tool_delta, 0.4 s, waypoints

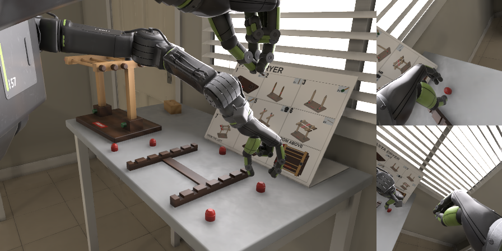R 94 61 448, 37 91 19, 81 -42 41, 0, tips 15 46 123, 23 51 126, 5 49 124, -10 43 56, -22 42 51. L 179 348 672, -1 100 0, -100 -1 -9, 38, tips 15 -21 124, 24 -74 125, 6 -73 125, -10 -40 66, -21 -40 59. Base. Camera 401, 0 33 95, 100 0 0

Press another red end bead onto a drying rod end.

R500500500t502515493i498490496m501493496r500500500l500500500 L500500534500500500501t500500500m500500500l499500499 B500500500
